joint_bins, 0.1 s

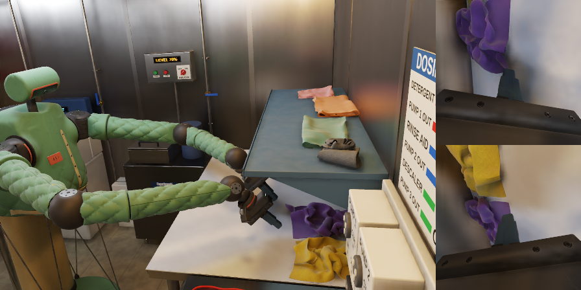R joints 87 28 -93 66 -116 45 -54, 1140 -159 955, 70 16 -69, -68 -16 -72, 0. L joints 81 18 -79 68 46 -62 -41, 1105 9 967, 70 -9 -71, -71 9 -70, 0. Torso joints 626. Base. Camera 1286 -1215 1646, -29 89 -34, 96 28 -8

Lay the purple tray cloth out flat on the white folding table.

128 127 128 126 129 127 127 0 128 127 128 126 128 128 128 0 128 128 128 128
